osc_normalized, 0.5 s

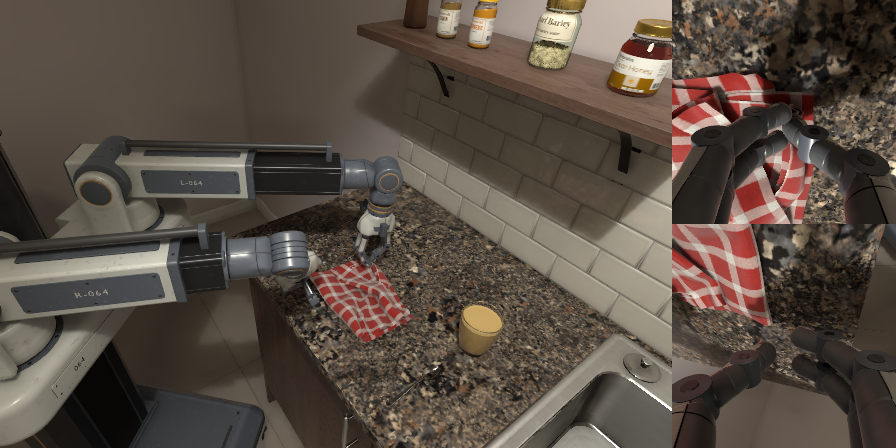R 459 149 84, -9 58 -81, -75 -58 -33, 10, tips 0 -15 146, 12 13 147, -12 13 146. L 599 295 33, -9 -5 -99, 85 51 -10, 0, tips 0 8 146, 12 -3 147, -12 -4 147. Camera 646 -485 744, -14 78 -61, 98 19 2

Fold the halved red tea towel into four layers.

[0.000, 0.000, 0.000, 0.000, 0.000, 0.000, 0.83, 0.000, 0.000, 0.000, 0.000, 0.000, 0.000, 0.000, 0.000, 0.000, -0.019, -0.011, 0.092, 0.000, 0.000, 0.000, 1.00, 0.000, 0.000, 0.000, 0.000, 0.000, 0.000, 0.000, 0.000, 0.000]
